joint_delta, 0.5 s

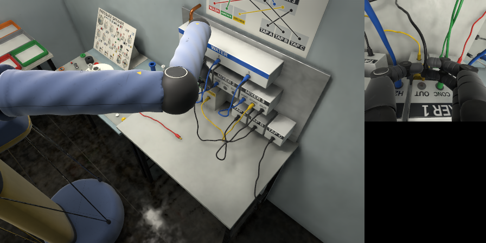R joints 84 42 -99 86 -67 -5 33, 876 -281 1019, 13 10 -99, -18 98 8, 6, tips 0 -16 158, 15 12 160, -15 14 160. Torso joints 927. Base. Camera 254 -969 1961, 35 49 -80, 76 -64 -6

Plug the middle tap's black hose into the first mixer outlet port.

R500496502490499508495494t500506497i500494498m500493497 B500500500
